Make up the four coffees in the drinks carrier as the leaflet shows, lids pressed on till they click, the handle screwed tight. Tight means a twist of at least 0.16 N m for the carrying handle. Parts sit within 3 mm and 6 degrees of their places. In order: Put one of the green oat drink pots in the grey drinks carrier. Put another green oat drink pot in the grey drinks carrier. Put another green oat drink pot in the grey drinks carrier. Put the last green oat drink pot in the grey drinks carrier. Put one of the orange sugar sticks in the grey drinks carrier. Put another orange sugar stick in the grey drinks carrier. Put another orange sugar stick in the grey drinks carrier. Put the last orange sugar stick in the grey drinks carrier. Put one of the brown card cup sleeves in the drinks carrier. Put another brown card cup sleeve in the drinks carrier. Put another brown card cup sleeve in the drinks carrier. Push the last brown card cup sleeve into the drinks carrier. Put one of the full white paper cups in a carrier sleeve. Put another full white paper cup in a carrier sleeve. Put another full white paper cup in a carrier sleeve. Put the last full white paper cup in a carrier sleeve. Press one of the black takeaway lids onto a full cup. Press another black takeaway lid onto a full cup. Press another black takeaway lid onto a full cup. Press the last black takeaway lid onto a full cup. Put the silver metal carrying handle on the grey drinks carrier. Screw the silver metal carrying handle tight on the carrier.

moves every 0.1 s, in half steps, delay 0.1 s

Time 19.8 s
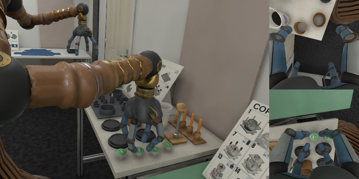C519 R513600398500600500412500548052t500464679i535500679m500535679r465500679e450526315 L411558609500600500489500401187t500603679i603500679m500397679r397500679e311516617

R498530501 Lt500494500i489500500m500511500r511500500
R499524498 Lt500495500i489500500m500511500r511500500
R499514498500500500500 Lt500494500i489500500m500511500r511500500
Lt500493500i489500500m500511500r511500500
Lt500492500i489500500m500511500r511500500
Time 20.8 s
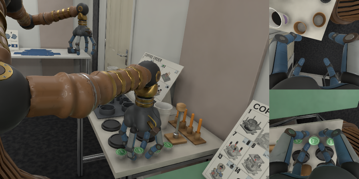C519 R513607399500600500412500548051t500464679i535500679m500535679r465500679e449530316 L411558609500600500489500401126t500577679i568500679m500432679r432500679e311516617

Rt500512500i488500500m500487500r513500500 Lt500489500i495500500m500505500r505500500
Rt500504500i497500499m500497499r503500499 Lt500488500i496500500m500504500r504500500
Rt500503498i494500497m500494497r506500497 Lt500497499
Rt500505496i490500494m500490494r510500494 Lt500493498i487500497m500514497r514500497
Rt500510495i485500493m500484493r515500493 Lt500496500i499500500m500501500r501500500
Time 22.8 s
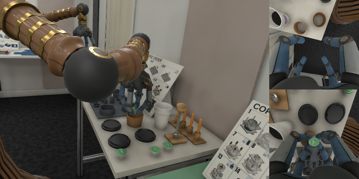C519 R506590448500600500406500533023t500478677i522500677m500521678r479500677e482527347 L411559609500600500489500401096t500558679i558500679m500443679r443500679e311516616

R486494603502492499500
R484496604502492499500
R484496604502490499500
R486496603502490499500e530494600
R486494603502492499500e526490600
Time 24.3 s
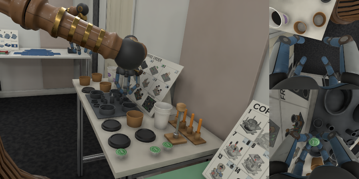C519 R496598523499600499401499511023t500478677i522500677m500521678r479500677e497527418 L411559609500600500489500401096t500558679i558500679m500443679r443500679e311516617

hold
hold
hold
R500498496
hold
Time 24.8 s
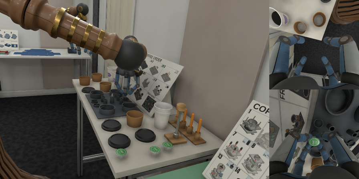C519 R496598523500600500401500511023t500478677i522500677m500521678r479500677e497527418 L411559609500600500489500401096t500558679i558500679m500443679r443500679e311516616

hold
hold
R498506492499500498500
R497514488
R496518491
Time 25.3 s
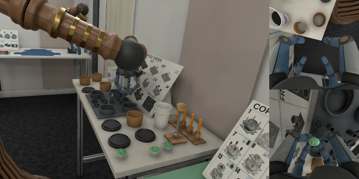C519 R496599522500600500401500511023t500478677i522500677m500521678r479500677e497527417 L411559609500600500489500401096t500558679i558500679m500443679r443500679e311516616

R498520495t500507497m499487493r513499494
R499518498
R499510498
R499504498
hold
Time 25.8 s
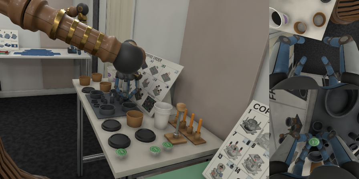C519 R496604522500600500401500511023t500478678i521500677m500521678r479499678e496530417 L411559609500600500489500401096t500558679i558500679m500443679r443500679e311516616

hold
hold
Rt500504498i494500497m500493497r507500497
R498500496t500500499i499500500m500499500r501500500
Rt500499500i501500500m500501500r499500500
R499502498t500499500i501500500m500502500r498500500
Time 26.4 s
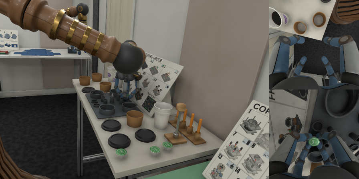C519 R496604521500600500401500511026t500477678i523499678m500522678r478499678e496530417 L411559609500600500489500401096t500558679i558500679m500443679r443500679e311516616

R499502498t500498500i502500499m500502499r497500500
Rt500497499i502500499m500503499r496500500
Rt500493500i508500500m500508500r489500501
Rt500493501i509501501m500508501r487501502
Ri506501501m500507501r493501501
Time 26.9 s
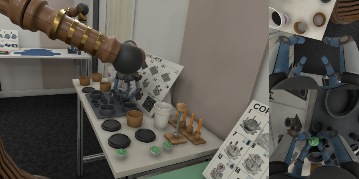C519 R496605522500600500401500511037t500471678i528499677m500528677r472499678e496530417 L411559609500600500489500401096t500558679i558500679m500443679r443500679e311516617

R498486496
R499458494i501500501m500502501
R501436482i501500501e514468492
R500428456500502500500e515466467
R503434430500504500500e513476441
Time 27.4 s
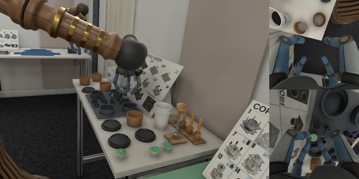C519 R496595519501600500401501511046t500468679i533500679m500533679r467500679e497526415 L411559609500600500489500401096t500558679i558500679m500443679r443500679e311516616

R505452410e506490422
R504472397499502503500e500496410
R506486392499504503500e494500406
R506494394e488504407
R505500395498502501500e482506407
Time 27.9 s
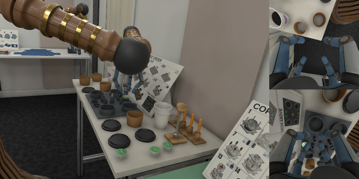C519 R498585493501600501401501514046t500468679i533500679m500533679r467500679e498523391 L411559609500600500489500401096t500558679i558500679m500443679r443500679e311516616

R506504394498504501500e476504405
R513508393
R517508393498502501500
R522508395498504501500
R528506397
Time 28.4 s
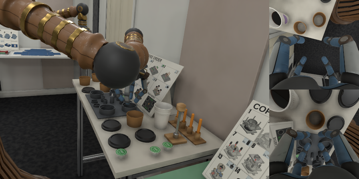C519 R502587465501600501401501517046t500468679i533500679m500533679r467500679e491525363 L411559609500600500489500401096t500558679i558500679m500443679r443500679e311516616

R530506398498502501500
R533506399498504501500e460486426
R535506403498504501500e459484431
R537506402e458488438
R539508403500502500500e458490442
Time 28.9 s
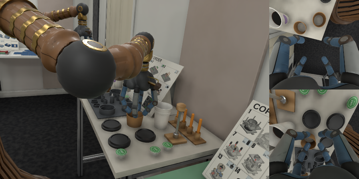C519 R511589437500600500402500520046t500468679i533500679m500533679r467500679e479523340 L411558609500600500489500401096t500558679i558500679m500443679r443500679e311516616

R542506404500504500500
R542506404498504501500
R542508404498504501500
R542514408499504498500
R536522420
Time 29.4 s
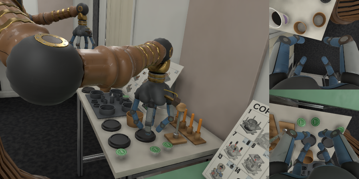C519 R523591411499600500403499523046t500468679i533500679m500533679r467500679e467520325 L411558609500600500489500401096t500558679i558500679m500443679r443500679e311516617

R523536445
R512538473500502500500
R505520491
R499504498
hold
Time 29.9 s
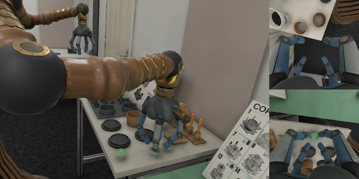C519 R529599401499600501403499524046t500468679i533500679m500533679r467500679e461523321 L411558609500600500489500401096t500558679i558500679m500443679r443500679e311516617

R497498499499500498500
hold
R496502502t500497500i503500500m500503500r498500500
R495512504e507498506
R494522505e503508507
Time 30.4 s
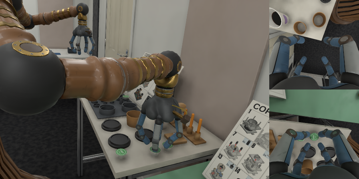C519 R528599401500600500403500524049t500466679i534500679m500534679r466500678e461523321 L411558609500600500489500401096t500558679i558500679m500443679r443500679e311516617

R496530502t500499500e502514508
R498532501r499500500e502516508
R497526499
R497516499
R497506499
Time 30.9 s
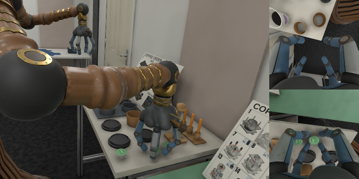C519 R528607402500600500403500524052t500464679i536500679m500536679r464500679e461526322 L411558609500600500489500401096t500558679i558500679m500443679r443500679e311516617

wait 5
R498498501
hold
hold
Rt500502500i498500500m500498500r501500500
Rt500507500i492500500m500492500r507500500
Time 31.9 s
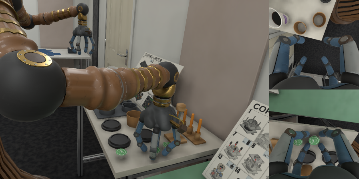C519 R528608402500600500403500524052t500464679i536500679m500536679r464500679e460526322 L411558609500600500489500401096t500558679i558500679m500443679r443500679e311516617

Rt500512500i488500500m500487500r511500500
Rt500512500i487500500m500487500r512500500
Ri492500499m500493499r512500500
Rt500505500i494500499m500496499r505500500
Rt500502499i498500499m500497498r501500499
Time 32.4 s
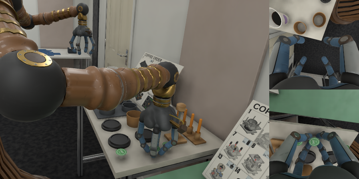C519 R528608402500600500403500524026t500478679i523500679m500524680r477500680e460526322 L411558609500600500489500401096t500558679i558500679m500443679r443500679e311516617

R499486498t500505497i492500496m500491496r506500496
R498468501t500509495i487500493m500485493r512500493
R491448515500502500500t500510494i485500492m500483491r515500492
R481436535500504500500t500510495m500484492r514500493
R470442560500504500500
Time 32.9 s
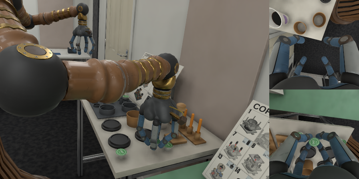C519 R527599404500600500403500525023t500479678i521500678m500522679r478500678e461524322 L411558609500600500489500401096t500558679i558500679m500443679r443500679e311516617

R460458580498506501500
R454474591498506501500
R453484594500506500500e545508550
R454490596501506502500e548510557
R455494598501506502500e550512565
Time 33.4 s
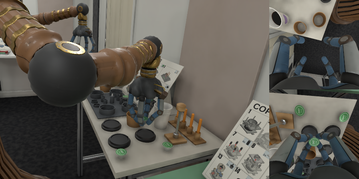C519 R515590428501600499405501531023t500479678i521500678m500522679r479500678e471523331 L411558609500600500489500401096t500558679i558500679m500443679r443500679e311516617

R460496600501506502500
R466496599502508499500
R471496601502508499500
R474494602500506500500
R479494604500506500500
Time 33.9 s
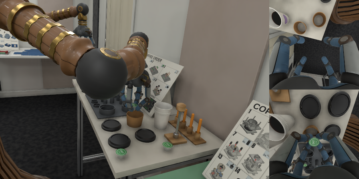C519 R506589456501600499407501537023t500479678i521500678m500522679r478500678e484527352 L411559609500600500489500401096t500558679i558500679m500443679r443500679e311516617

R485496606502506499500e540504598
R488496604503506501500e535500601
R490494603502506499500e530496600
R495496604502506499500
R496500603502506499500
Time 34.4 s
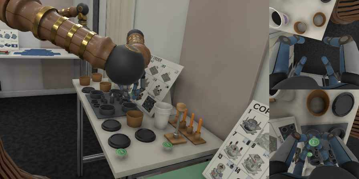C519 R502588486500600499410501543023t500479678i521500678m500522679r478500678e495528380 L411559609500600500489500401096t500558679i558500679m500443679r443500679e311516617

R497510600502506499500
R497524594502506499500
R498538567504506498500
R500548533
R501534506e495512509
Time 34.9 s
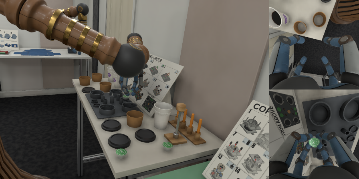C519 R501595510500600499412500548023t500479678i521500678m500522679r478500678e497529406 L411559609500600500489500401096t500558679i558500679m500443679r443500679e311516617

R501512497
hold
Rm501485493
hold
R498504492500502500500
